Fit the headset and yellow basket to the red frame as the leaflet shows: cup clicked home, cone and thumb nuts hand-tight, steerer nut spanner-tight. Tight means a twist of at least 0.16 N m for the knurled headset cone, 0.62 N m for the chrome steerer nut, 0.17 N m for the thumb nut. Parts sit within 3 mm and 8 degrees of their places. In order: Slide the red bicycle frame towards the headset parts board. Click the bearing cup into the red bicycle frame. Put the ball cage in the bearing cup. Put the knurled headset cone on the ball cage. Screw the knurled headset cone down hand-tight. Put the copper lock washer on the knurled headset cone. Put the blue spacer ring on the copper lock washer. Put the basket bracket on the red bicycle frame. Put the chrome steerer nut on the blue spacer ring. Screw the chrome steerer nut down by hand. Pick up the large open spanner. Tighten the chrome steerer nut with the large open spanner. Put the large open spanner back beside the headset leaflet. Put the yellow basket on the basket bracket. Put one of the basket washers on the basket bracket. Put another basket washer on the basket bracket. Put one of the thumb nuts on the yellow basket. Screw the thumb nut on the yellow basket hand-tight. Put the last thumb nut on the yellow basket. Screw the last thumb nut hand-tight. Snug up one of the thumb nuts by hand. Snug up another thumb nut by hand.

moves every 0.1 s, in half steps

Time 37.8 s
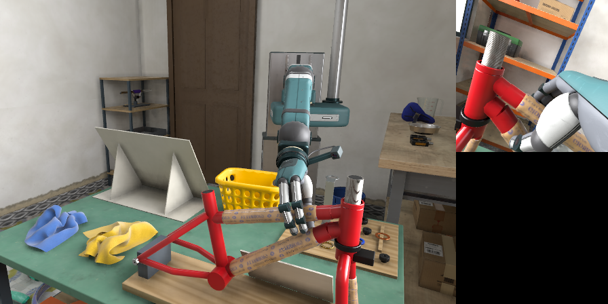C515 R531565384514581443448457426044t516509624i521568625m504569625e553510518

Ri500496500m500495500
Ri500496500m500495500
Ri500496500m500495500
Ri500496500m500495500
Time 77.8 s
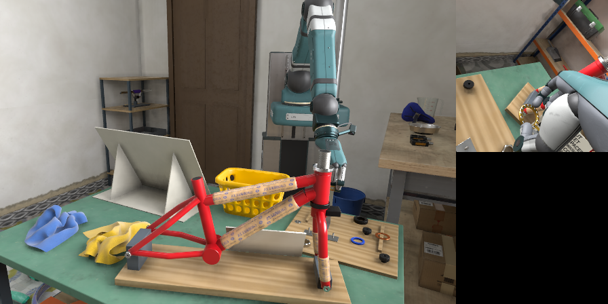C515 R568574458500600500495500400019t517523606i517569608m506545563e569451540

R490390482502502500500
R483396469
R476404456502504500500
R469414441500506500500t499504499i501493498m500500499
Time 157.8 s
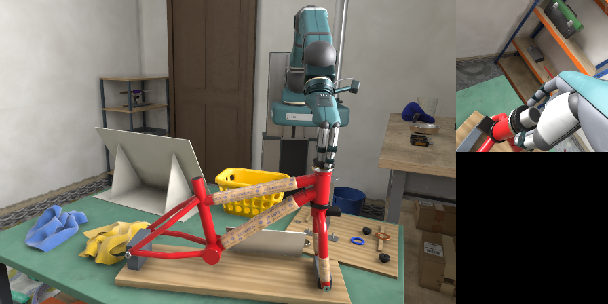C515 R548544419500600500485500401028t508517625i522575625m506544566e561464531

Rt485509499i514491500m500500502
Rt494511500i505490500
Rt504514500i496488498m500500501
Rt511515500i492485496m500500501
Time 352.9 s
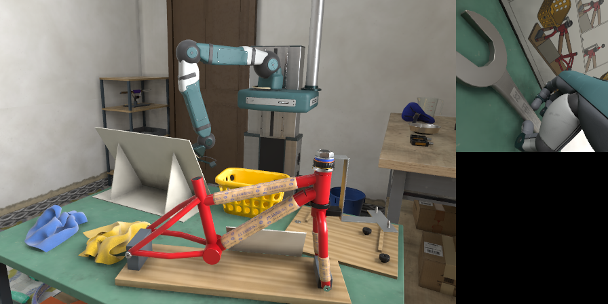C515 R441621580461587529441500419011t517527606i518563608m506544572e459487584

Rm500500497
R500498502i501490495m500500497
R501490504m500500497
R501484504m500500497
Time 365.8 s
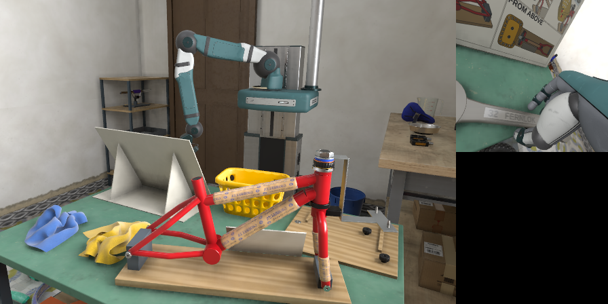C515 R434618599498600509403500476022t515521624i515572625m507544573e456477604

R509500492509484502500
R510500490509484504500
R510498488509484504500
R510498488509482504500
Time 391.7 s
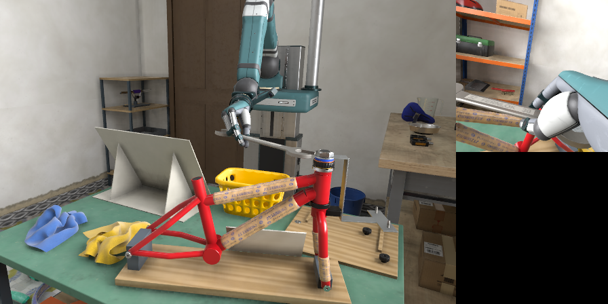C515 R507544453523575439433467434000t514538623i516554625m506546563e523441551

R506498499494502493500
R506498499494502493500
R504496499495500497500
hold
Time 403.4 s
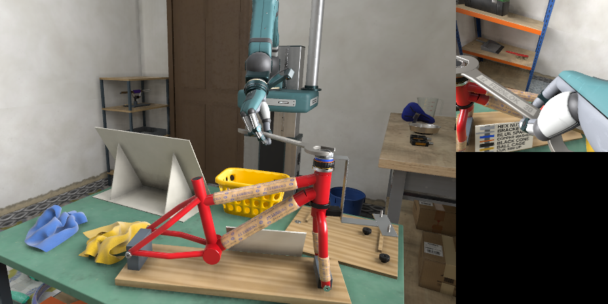C515 R521543453535589471435501424000t515537623i517551623m506546562e529436555

R502490500492506493500
R502488502492506493500
R504488501492506493500
R504490501492506493500
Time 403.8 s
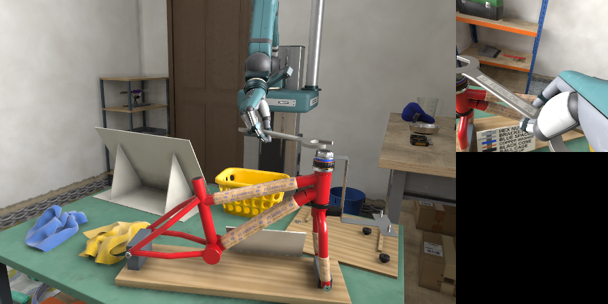C515 R520541453537587466432500427000t515537623i517552624m506546562e529435556

R502492502495504495500i505477488
R502494502495502497500
hold
hold
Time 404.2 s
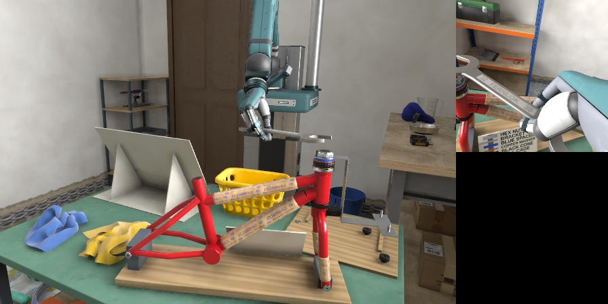C515 R520540453537585463430500429000t515537623i517551623m506546562e529435556

hold
hold
R504496501
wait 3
R502496500498496502500
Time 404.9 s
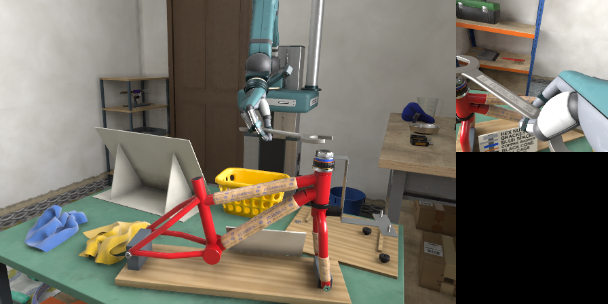C515 R521540453538585463430500428000t515537623i517551623m506546562e529434556

R502494498497492507500
R500494498496490511500
R498494498497488513500
R498494498497488513500
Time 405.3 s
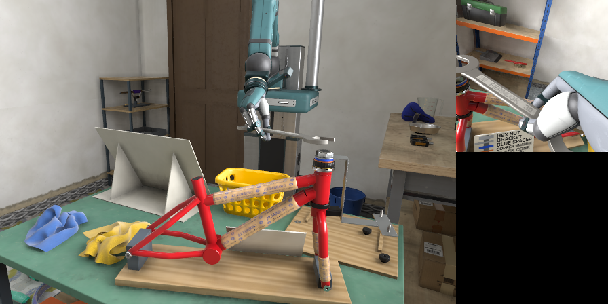C515 R520540453533588465435494424000t515537623i517551623m506546562e529435556

R500494498497488513500
R500494498497488513500
R497494496496490511500t505526490i505478489
R497496495498492509500
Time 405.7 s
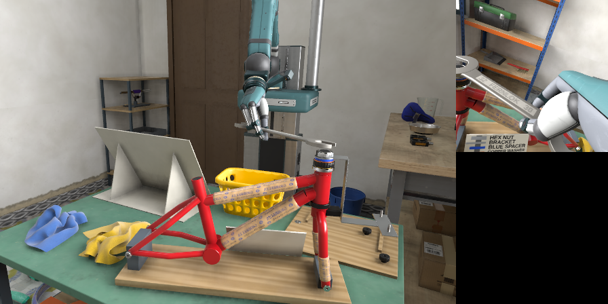C515 R518540452527590466443487419000t515537623i517551623m506546562e529435556

R496500493500492508500
R496500493500492508500
R496500493501494506500
R494500493501494506500
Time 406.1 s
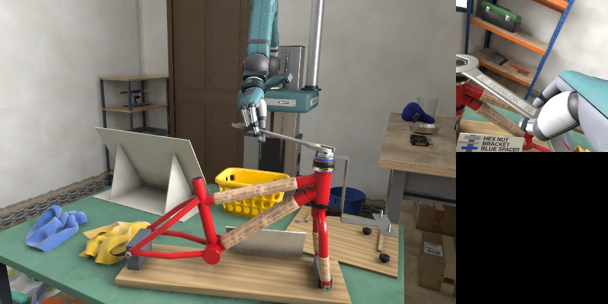C515 R517540450522592468448484416000t516537624i517551623m506546562e528436555

R494502493502492508500
R494500491502492508500
R494500491502492508500
R492500489502492508500
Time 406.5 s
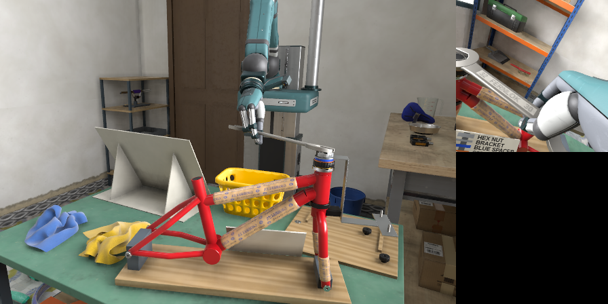C515 R515541449518594471453482413000t516537623i517551623m506546562e527437553

R491502488504492509500
R491502488504492509500
R491502488504490509500
R491500488504490509500
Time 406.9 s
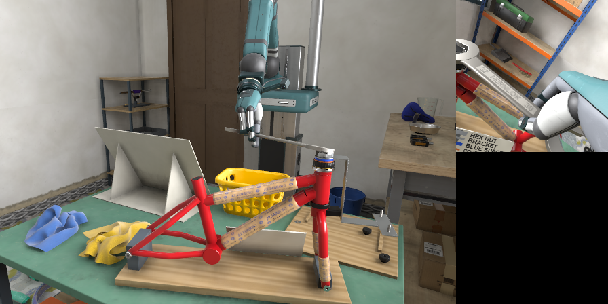C515 R513542446512596475460482410000t517538623i517551623m506545563e527440551

R491500488504490509500
R491500488502490510500
R491500486502490510500
R493498485502490510500t501525489
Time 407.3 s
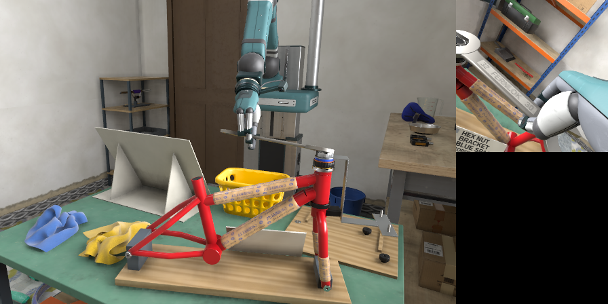C515 R510543443506597478467481407000t518538623i517550623m506545563e526442550

R493500485504490509500
R493500485502490510500
R493498485502490510500
R493498487502490510500
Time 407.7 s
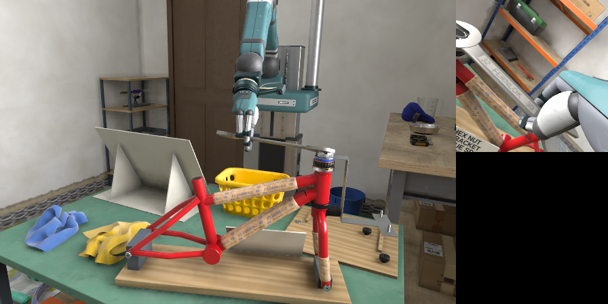C515 R508544440501598480475481405000t518539623i517550623m506545563e525444548

R493498485502490510500
R495498485502490510500
R495496485502490510500
R497496484502490510500
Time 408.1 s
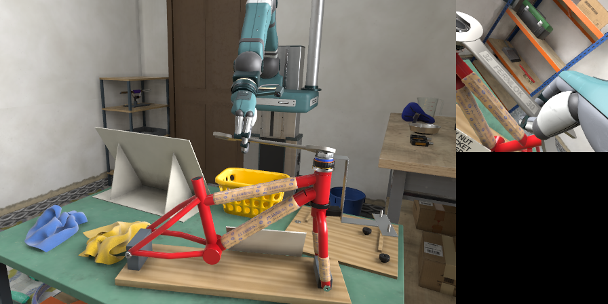C515 R506544437495598482483481403000t518539623i517550623m506545563e525447546

R497498484502490510500
R497496484500490510500
R496498489500492508500
R499496494
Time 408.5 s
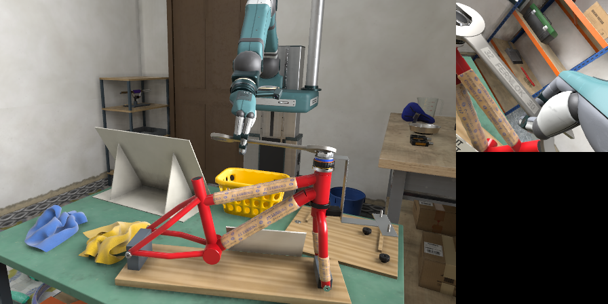C515 R505544433489598482490481402000t518539623i517549623m506545562e524449544

R500496498500498502500t500525489i504481490
hold
hold
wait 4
R500496502
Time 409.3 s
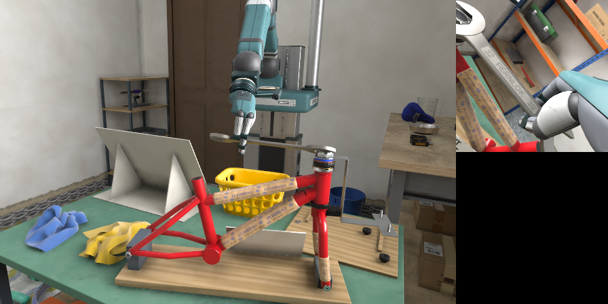C515 R504544433488598482491481402000t518539623i517549623m506545562e524450544

hold
hold
Rt499525489
R502498498502498502500
R500500490505494505500
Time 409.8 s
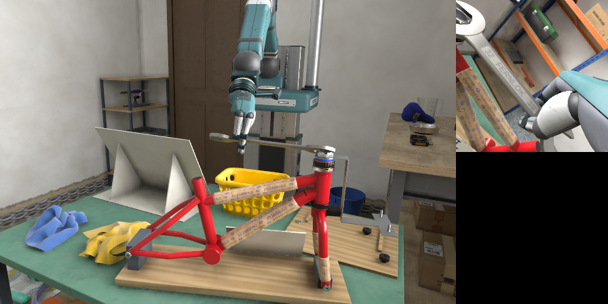C515 R504544433488598483491482402000t518539623i517549623m506545562e524450544

R499504484506492507500
R496506480506490507500
R496504480506490509500
R496502480508490509500
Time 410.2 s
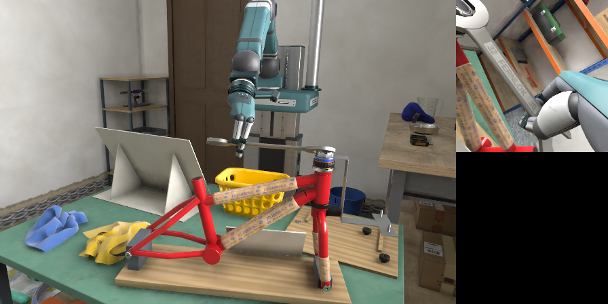C515 R503545429484598487498486401000t518539623i517549623m506545563e524455541

R498500482506490507500
R498498482506490507500
R498496482504490509500t499525489
R498496482504488509500
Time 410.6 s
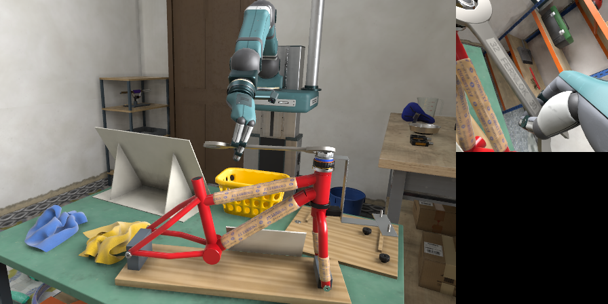C515 R502545425479597490505491401000t517539623i517549623m506545563e523460538

R500496482504488509500
R500496482504490507500
R500496482504490507500
R500496482504488509500
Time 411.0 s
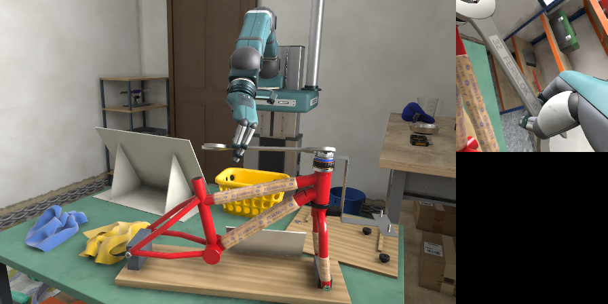C515 R501545421474596491513494401000t517540623i517549623m506545563e523465536

R502496481502488510500
R502496481502488508500
R503496483500488508500
R503494483500488508500
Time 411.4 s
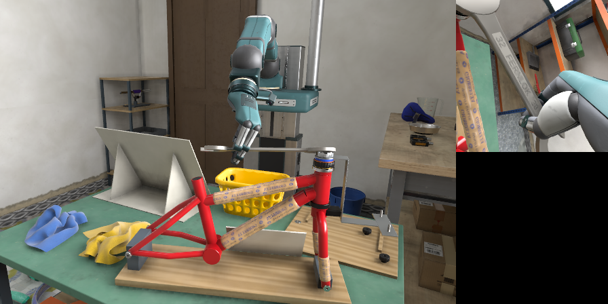C515 R501545417468594490522497402000t517540623i517549623m506545563e524471534

R503496483500490508500
R503496485498490509500
R502498489
R501496496498496502500
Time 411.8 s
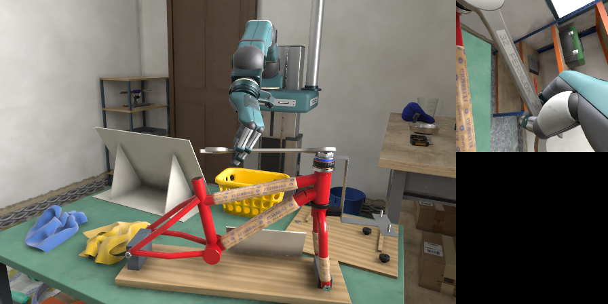C515 R501544414464592487528498404000t517540623i517549623m506545563e524475532

R502498500
hold
hold
R502498502504500499500t498525488
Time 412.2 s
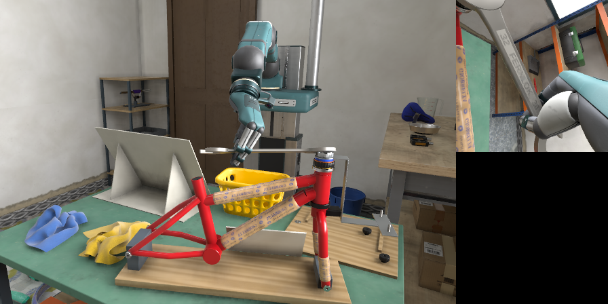C515 R501545414464592487528498404000t517540623i517549623m506545563e524476532

R502498502506500499500
R502498500508500498500
R502496500508498498500
R504498499506498499500
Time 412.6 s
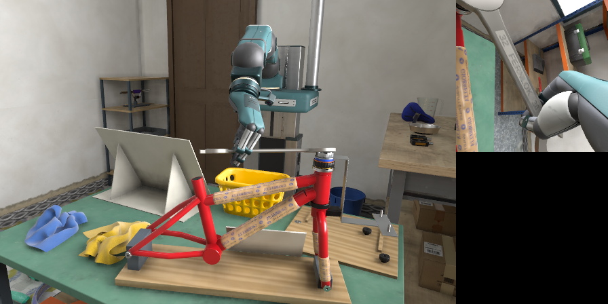C515 R501545414464593492528503404000t516540623i517549623m506545563e524481531

R504498499504500499500
R505500497
R505500497502500498500
hold
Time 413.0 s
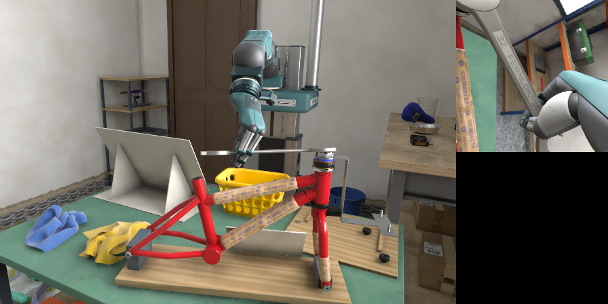C515 R502545413465594494528504404000t516540623i517549623m506545563e524487530

Ri504482491
hold
hold
R502492500500502498500
R502488500
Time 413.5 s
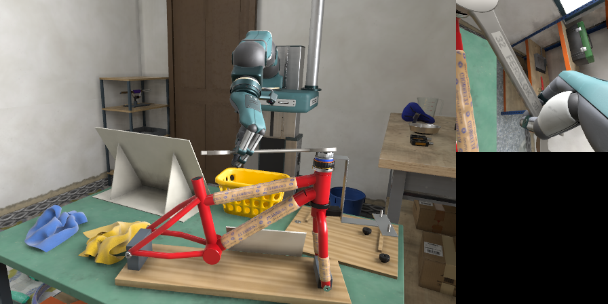C515 R502545413466594494527504404000t515540623i517550623m506545563e524488530

R502484502500502498500
R502486502500502498500
R502486502499504496500
R504486501
